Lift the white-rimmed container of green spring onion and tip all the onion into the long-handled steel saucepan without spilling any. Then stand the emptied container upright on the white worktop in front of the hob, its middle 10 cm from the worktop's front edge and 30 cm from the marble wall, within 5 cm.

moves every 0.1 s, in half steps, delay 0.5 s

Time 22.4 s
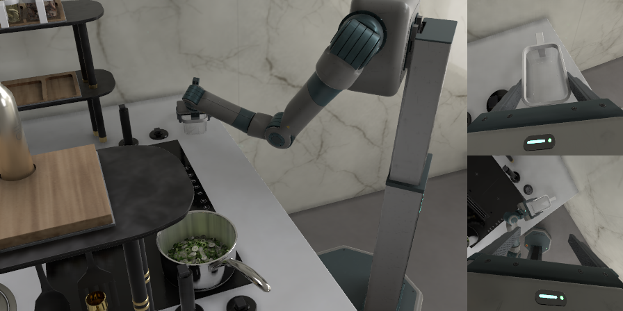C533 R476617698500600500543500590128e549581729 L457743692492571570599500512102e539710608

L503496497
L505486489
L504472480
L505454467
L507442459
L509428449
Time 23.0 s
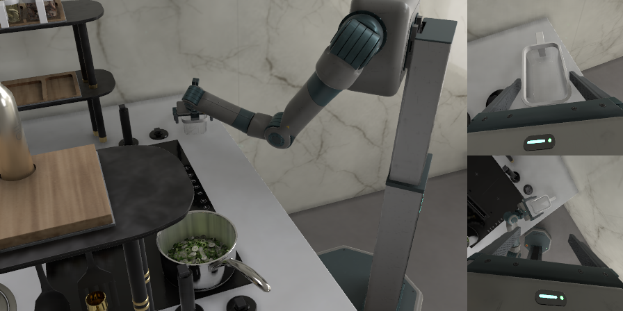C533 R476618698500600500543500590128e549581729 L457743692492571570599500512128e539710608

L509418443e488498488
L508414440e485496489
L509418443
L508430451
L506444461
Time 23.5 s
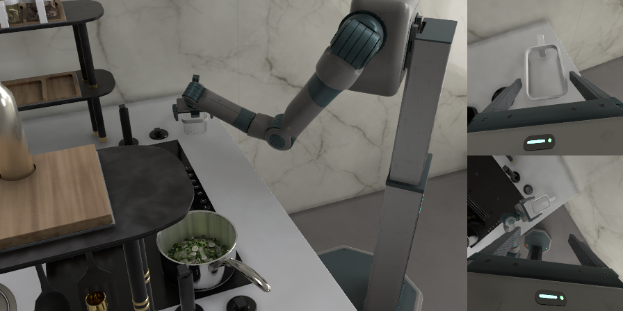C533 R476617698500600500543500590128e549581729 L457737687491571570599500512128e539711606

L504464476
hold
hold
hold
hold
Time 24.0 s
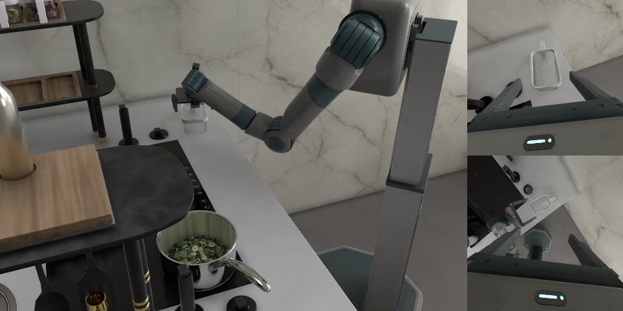C533 R476617698500600500543500590128e549581729 L459721676491571570599501512128e537712603

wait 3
L502496496
hold
hold
L503498499
hold
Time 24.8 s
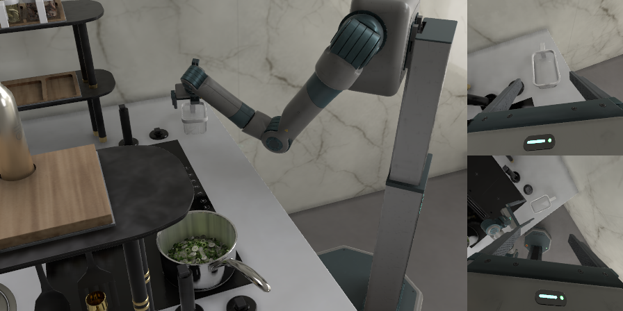C533 R476617698500600500543500590128e549581729 L459717673492571570599500512128e536711602

hold
hold
hold
hold
hold
hold
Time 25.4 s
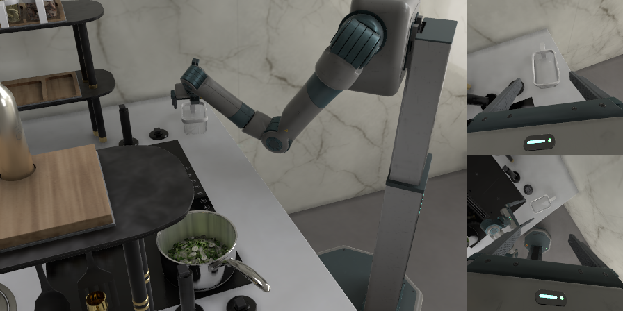C533 R476617698500600500543500590128e549581729 L459717673492571570599500512128e536711602

hold
hold
hold
hold
hold
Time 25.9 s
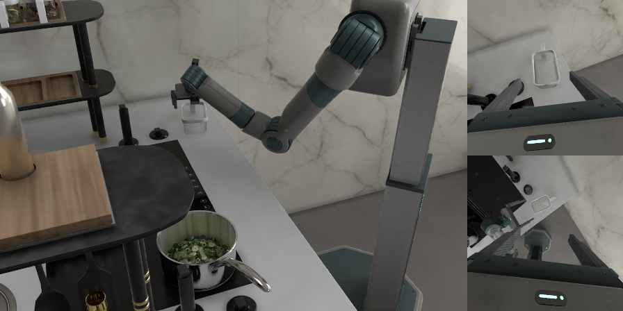C533 R476617698500600500543500590128e549581729 L459717673492571570599500512128e536711602

done
